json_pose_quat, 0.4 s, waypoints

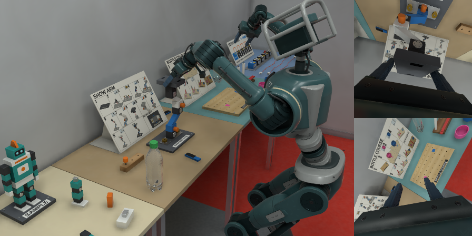R 441 -443 405, 52 -25 -82, -74 -61 -29, 58. L 577 55 309, 64 0 -77, 0 100 0, 95. Base. Camera -256 1430 861, 46 -78 -42, -86 -51 0
{"right": {"position": [0.441, -0.443, 0.405], "rotation": [0.012, -0.846, 0.441, -0.301], "gripper": 0.058}, "left": {"position": [0.577, 0.055, 0.309], "rotation": [0.343, -0.001, 0.939, -0.001], "gripper": 0.095}, "base": [0.000, 0.000, 0.000]}

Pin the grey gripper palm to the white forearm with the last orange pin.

{"right": {"position": [0.440, -0.443, 0.404], "rotation": [0.013, -0.846, 0.439, -0.302]}, "left": {"position": [0.544, 0.068, 0.352], "rotation": [0.343, -0.001, 0.939, -0.003], "gripper": 0.055}}
